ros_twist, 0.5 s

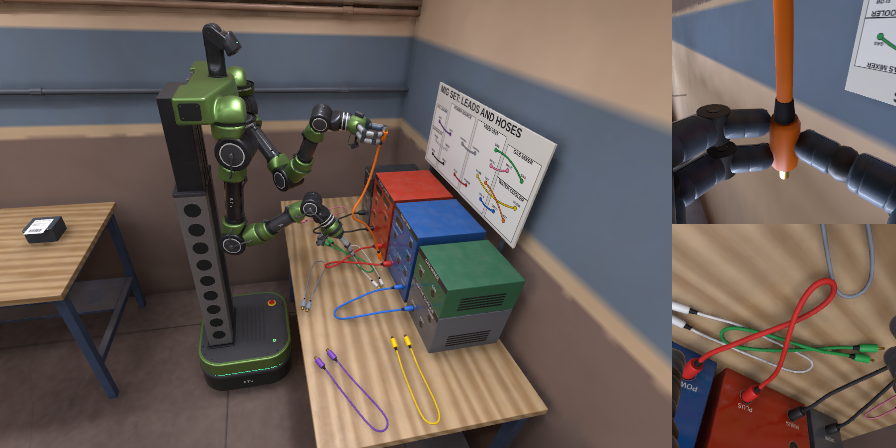R 422 -275 182, 20 24 -95, -76 65 0, 126, tips 0 -75 146, 12 74 146, -12 74 147. L 550 -333 656, 55 -83 -8, 83 56 0, 11, tips 0 14 129, 12 -16 131, -12 -13 130. Base. Camera 159 -1371 1061, 19 80 -56, 98 -20 4

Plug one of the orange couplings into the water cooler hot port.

right_twist: {linear: {x: 0.000, y: 0.000, z: 0.000}, angular: {x: 0.00, y: 0.00, z: 0.00}}
right_gripper: {position: 0.126}
right_thumb: {thumb_x: 0.000, thumb_y: 0.000, thumb_z: 0.000}
right_index: {index_x: 0.000, index_y: 0.000, index_z: 0.000}
right_middle: {middle_x: 0.000, middle_y: 0.000, middle_z: 0.000}
left_twist: {linear: {x: 0.000, y: 0.000, z: 0.000}, angular: {x: 0.00, y: 0.00, z: 0.00}}
left_gripper: {position: 0.000}
left_thumb: {thumb_x: 0.000, thumb_y: 0.000, thumb_z: 0.000}
left_index: {index_x: 0.000, index_y: 0.000, index_z: 0.000}
left_middle: {middle_x: 0.000, middle_y: 0.000, middle_z: 0.000}
cmd_vel: {linear: {x: 0.000, y: 0.000}, angular: {z: 0.000}}
